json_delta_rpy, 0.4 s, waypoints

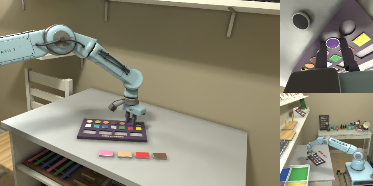R 636 -361 26, 0 0 -100, -20 -98 0, 24. Camera -145 -758 478, 86 39 -34, 45 -89 10

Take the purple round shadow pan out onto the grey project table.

{"arm": {"position": {"x": -0.4, "y": 1.4, "z": 9.0}, "rotation": {"roll": 0.0, "pitch": 0.1, "yaw": 0.0}, "grip": 0.01}}
